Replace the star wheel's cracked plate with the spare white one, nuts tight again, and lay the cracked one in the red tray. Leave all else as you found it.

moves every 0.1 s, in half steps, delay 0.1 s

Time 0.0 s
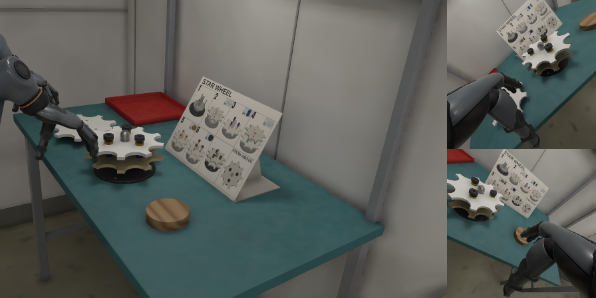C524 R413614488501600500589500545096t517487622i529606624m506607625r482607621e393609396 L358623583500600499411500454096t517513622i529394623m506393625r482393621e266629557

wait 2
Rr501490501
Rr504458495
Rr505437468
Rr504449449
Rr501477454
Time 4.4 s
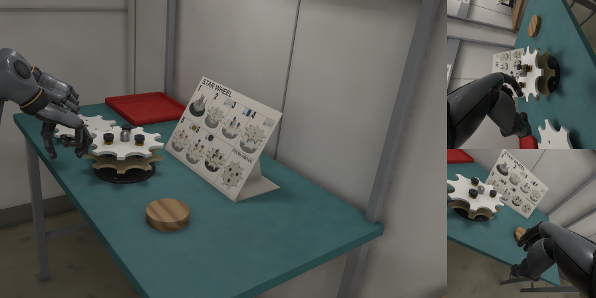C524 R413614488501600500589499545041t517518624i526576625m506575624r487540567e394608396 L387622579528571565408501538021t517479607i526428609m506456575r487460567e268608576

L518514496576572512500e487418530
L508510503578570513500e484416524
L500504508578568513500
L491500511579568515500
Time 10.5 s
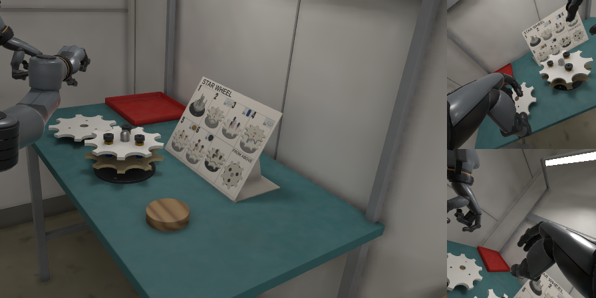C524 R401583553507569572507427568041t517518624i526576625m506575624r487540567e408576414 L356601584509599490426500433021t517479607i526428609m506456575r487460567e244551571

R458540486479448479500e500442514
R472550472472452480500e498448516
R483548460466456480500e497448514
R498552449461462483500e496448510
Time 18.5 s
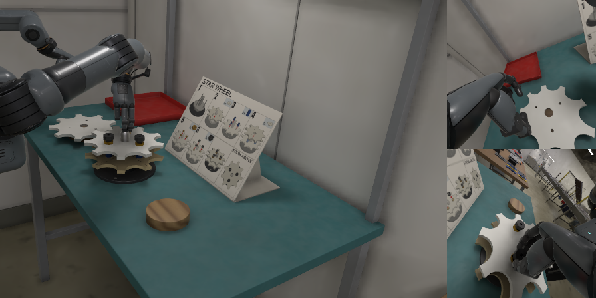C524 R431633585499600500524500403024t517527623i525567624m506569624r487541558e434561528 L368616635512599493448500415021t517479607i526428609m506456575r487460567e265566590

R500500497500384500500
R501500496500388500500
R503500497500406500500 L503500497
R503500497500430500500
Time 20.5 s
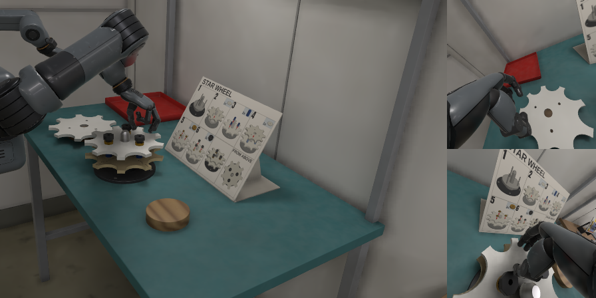C524 R443632585500600499600500497038t515522623i526576625m506576624r487540564e443546511 L369616634512599493448500415021t517479607i526428609m506456575r487460567e265566590

R460502517t503492501
R459500495t500490501r500500501 L499500499
R466500477
R479498465t497494500
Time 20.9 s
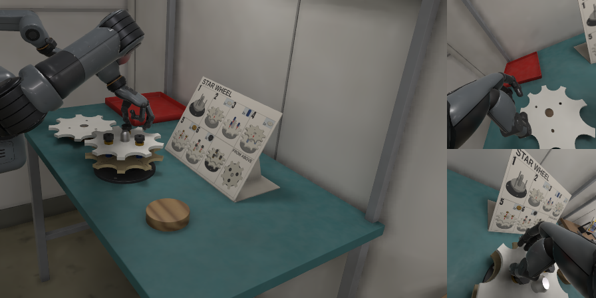C524 R436633590500600499600500497043t521517624i526576625m506577624r487540566e440546515 L368616635512599493448500414021t517479607i526428609m506456575r487460567e265566589

R499498459t496497500 L503498497
R514500460t495500500 L504500499
R527500473t496503500
R535500488t498506500
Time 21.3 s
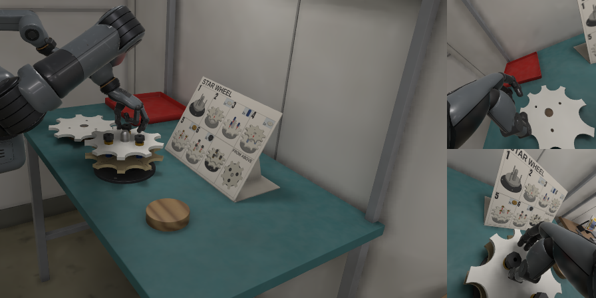C524 R434633582500600500600500497051t517509624i526576625m506577624r487540567e442544511 L368616634512599493448500414021t517479607i526428609m506456575r487460567e265566590

R535500504t500507499
R531500520t502508499
R521500535t503508500
R507500544t506506500
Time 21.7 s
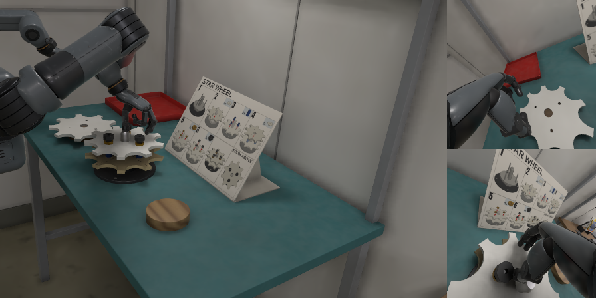C524 R441633581500600499600500498047t512513623i526576625m506577624r487540567e444544509 L369616634512599493448500415021t517479607i526428609m506456575r487460567e265566590

R487500544t507502501 L497502503
R470502535t506498501
R459500518t504495501 L496500501
R458500497t502492501
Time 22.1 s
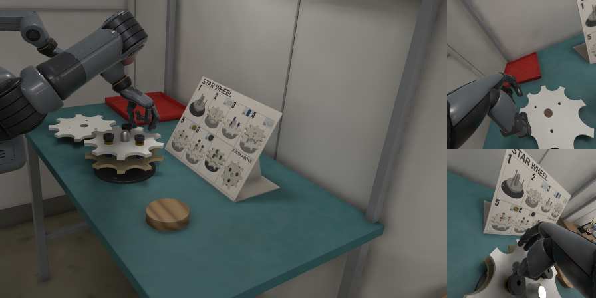C524 R441632589500600499600500497036t518524623i526576625m506577624r487540567e442547514 L369616634512599493448500415021t517479607i526428609m506456575r487460567e265566590

R466500477t499491501e490484499
R475500466t497491501
R495500458t494492500
R513500456 L503498497
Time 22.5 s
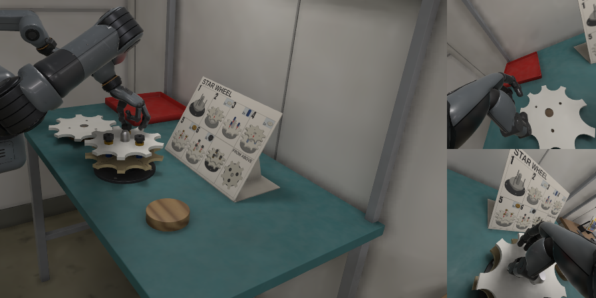C524 R434632588500600500600500497042t524518624i526576625m506577624r487540567e440545514 L368616635512599493448500414021t517479607i526428609m506456575r487460567e265566589

R527500468t493501499
R537500483t494505499
R538500504t496508500 L503500500
R532500521t499509500
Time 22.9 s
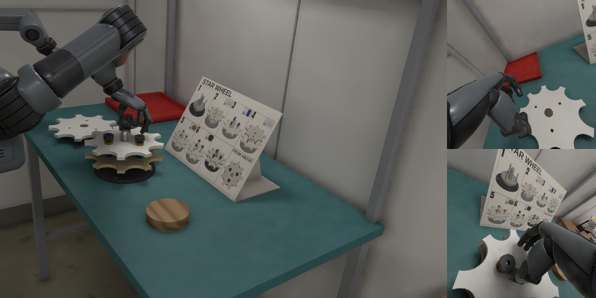C524 R438632580500600500600500497052t515509623i526576625m506577624r487540567e443543509 L368616634512599493448500415021t517479607i526428609m506456575r487460567e265566590

R520500534t503509500 L499500501
R505500542t505507500
R486502542t507503500 L497502503
R470502535t507498501 L497502503
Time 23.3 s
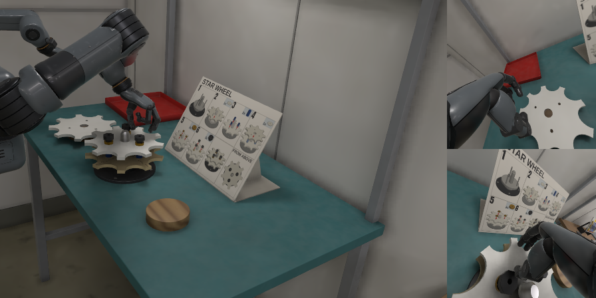C524 R443632584500600499600500497041t511519623i526576625m506577624r487540567e443545511 L369616634512599493448500415021t517479607i526428609m506456575r487460567e265566590

R460502517t505495501
R458502497t503492502
R465500479t500490501
R473500464t497490501
